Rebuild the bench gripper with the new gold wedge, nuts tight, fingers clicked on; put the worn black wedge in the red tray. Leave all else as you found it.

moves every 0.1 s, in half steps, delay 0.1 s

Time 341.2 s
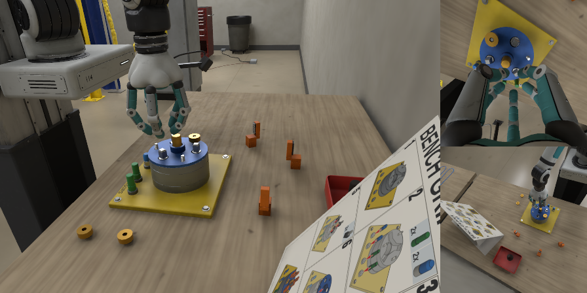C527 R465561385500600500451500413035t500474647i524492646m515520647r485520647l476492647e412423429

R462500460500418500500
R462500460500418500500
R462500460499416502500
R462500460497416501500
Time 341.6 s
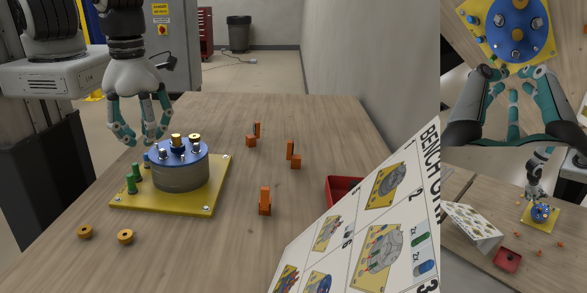C527 R458562378501600501505501400035t500474647i524492646m515520647r485520647l476492647e411423427

R462498460498418499500
R462500460500418500500
R462502460499416502500
R462506460499416502500
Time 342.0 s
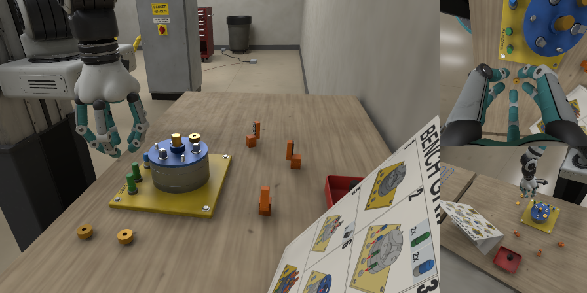C527 R448562367500600501570500428035t500474647i524492646m515520647r485520647l476492647e409424423

R461510462500414500500
R461516462500414500500
R465524463498414499500
R468532466498412499500
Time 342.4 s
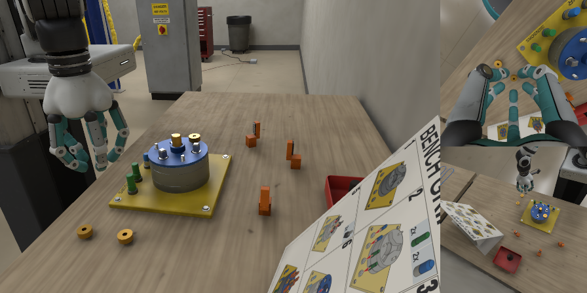C527 R440565358500600501599500486035t500474647i524492646m515520647r485520647l476492647e409426416

R471540470497410501500
R478546474497410501500
R483552483500410500500
R487554489500410500500
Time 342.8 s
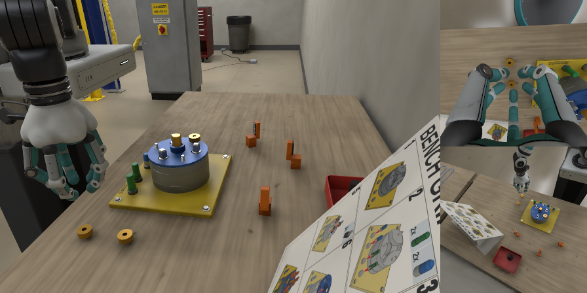C527 R435573352500600500589500545035t500474647i524492646m515520647r485520647l476492647e410429409

R492552493498410499500
R496544499498420499500
R497526501498456499500
R497510501
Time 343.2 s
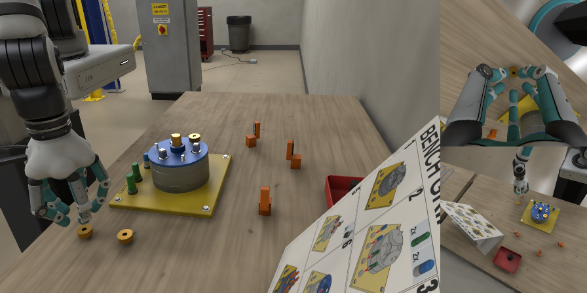C527 R433585351500600501539499592035t500474647i524492646m515520647r485520647l476492647e413436399

hold
R499500502500500500500
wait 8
R499500504
hold
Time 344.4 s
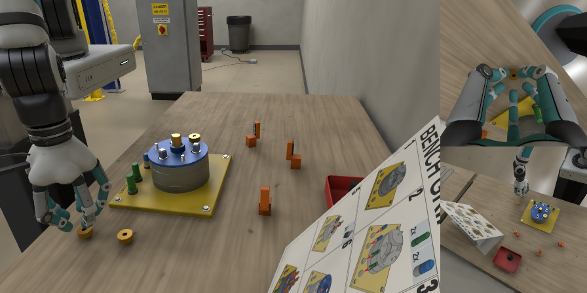C527 R433586350500600500537500593035t500474647i524492646m515520647r485520647l476492647e413436398

R499498502
hold
hold
R500512500
R501530503
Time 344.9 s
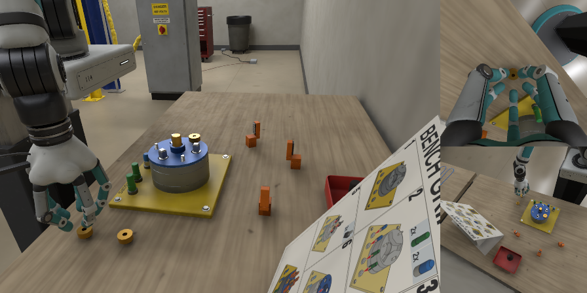C527 R433587351500600500537500593035t500474647i524492646m515520647r485520647l476492647e413436398

R501534503
R500528500
R499518502
R499510502
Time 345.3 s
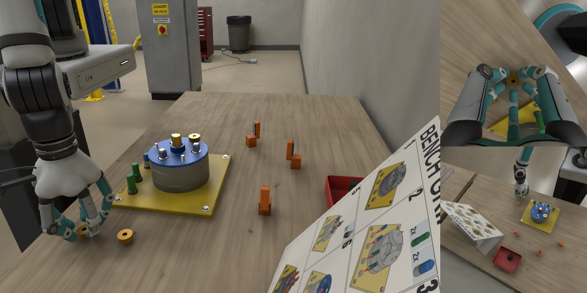C527 R433594351500600501538499593035t500474647i524492646m515520647r485520647l476492647e415440393

R499506502
hold
hold
Rt500501500m499499500
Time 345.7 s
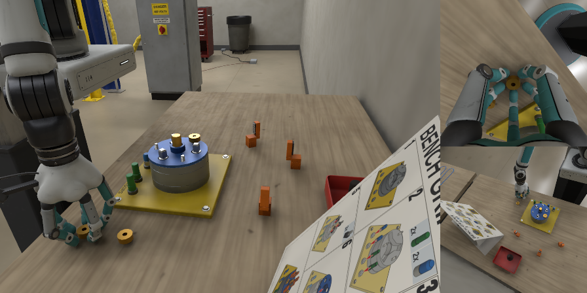C527 R433595351500600500538500593035t500474647i524492646m515520647r485520647l476492647e416441392

Rt500505500i497501500m497497500r503497500l504501500
Rt500506500i496501500m497496500r503496500
Rt500506500i496501500m497496500r503496500l505502500
Rt500506500i496501500m497495500r503496500l505502500
Rt500506500i496502500m497496500r503496500l505502500
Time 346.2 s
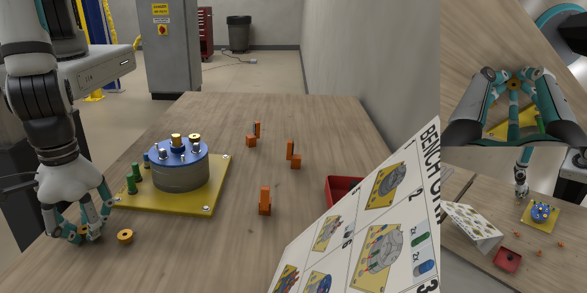C527 R433595351500600500538500593024t500480647i520493646m512516647r488517647l481494647e416441392

Rt500500499i496502500m500499500r500499500l505502500
Ri495502500l501500500
Rt500507497i495501498m495493497r505493497l506502497
R499498502t500514494i488504493m490487492r510487492l514504492
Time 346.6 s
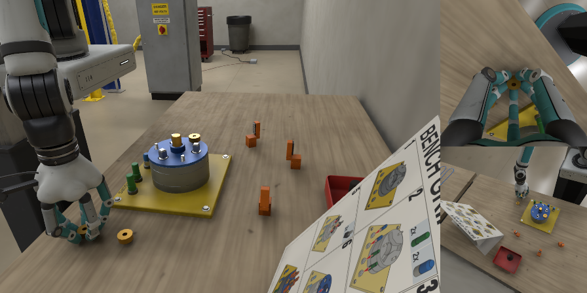C527 R433595351500600500538500593023t500481647i518494647m511516647r488517647l482494647e416441393

R499496502t500518492i481506488m486481487r514481487l521507487
R499490502t500518491i481507487m486481486r514480486l522507486
R497482501
R497472501
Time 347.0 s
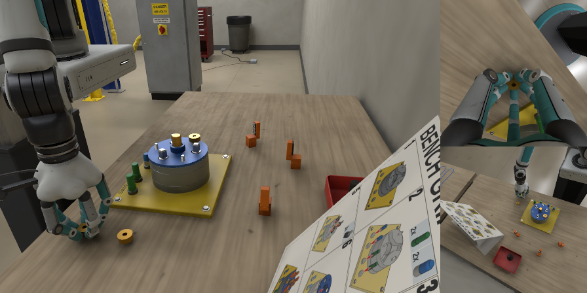C527 R433593351500600500537500593020t500483647i516494646m510515647r490516647l483495647e415439394

R500466500
R499474502
R499488502i483507489m487480486r512479486l522506486
hold
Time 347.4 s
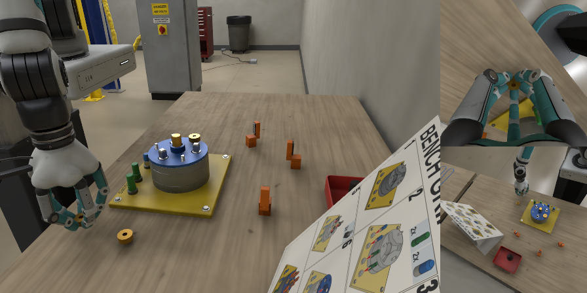C527 R433588351500600500537500593020t500483647i516495646m510515647r490516647l483495647e414437397

hold
R501466503500490500500
R504430506500480500500
R514414514500476500500
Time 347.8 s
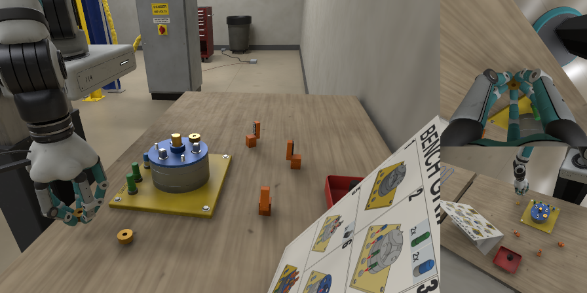C527 R433583351500600500532500595020t500483647i516495646m510515647r489516647l483495647e413435400

R526414521500474500500
R544424532500474500500
R557438541503474499500
R568458547503472499500
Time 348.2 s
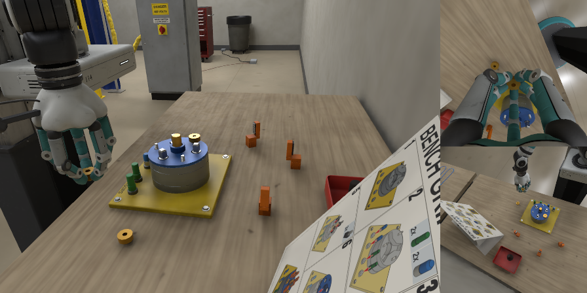C527 R443564358500600500511500599020t500483647i516495646m510515647r489516647l483495647e409426418

R574478552501472498500r512478485
R579492556501472498500
R579496556503474499500
R579498556503474499500
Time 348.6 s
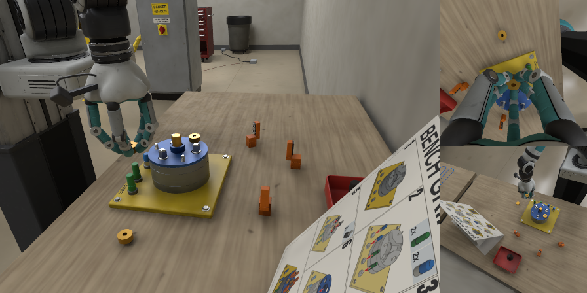C527 R460561370500600501489499599020t500483647i516495646m510515647r489516647l483495647e413425423

R578502555501474498500
R568514547501476498500
R554526538501478498500
R529534520m488481486r511478486l522507486
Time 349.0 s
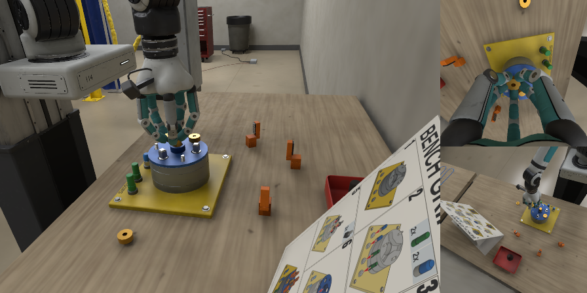C527 R474563380500600501472499596020t500483647i516495646m510515647r489516647l483495647e419426424

R507536505501496498500
R498524499
R496510499
hold
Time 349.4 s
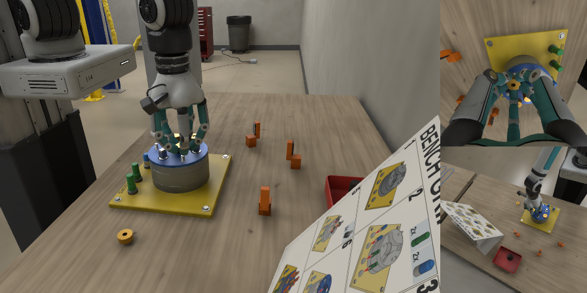C527 R477569381501600501469499595020t500483647i516495646m510515647r489516647l483495647e424429422

R497500501
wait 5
Rt499517491i484508490m489481487
R498500499
R498506499501500498500
R498510499
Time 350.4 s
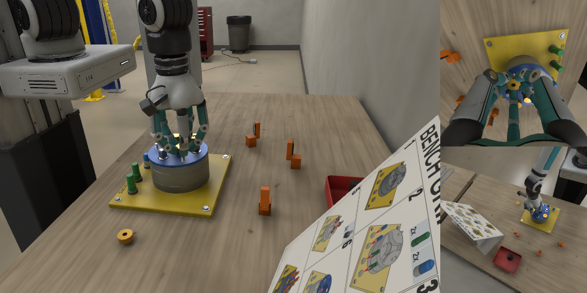C527 R477570382501600501469499595020t500483648i516495646m510515647r489516647l483495647e425429421

R497510501
R497510501
R497512501
R497510501
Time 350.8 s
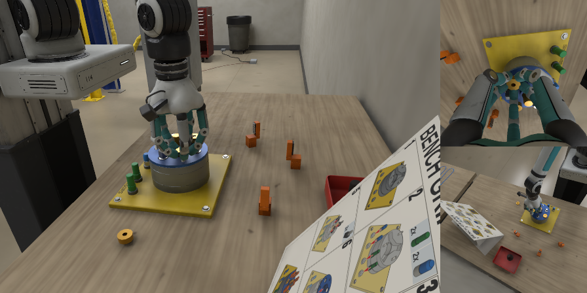C527 R476572381502600501469499595020t500483648i516495646m510515647r489516647l483495647e426430420

Rt499517490r510478485l522508485
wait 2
R499504502t499509496i491504495m494490494r505488494l512504494
Rt500500501i499500500m500499500r500500501l500500501
Rt500499500i501500500m500501500r500501500l499500500
hold
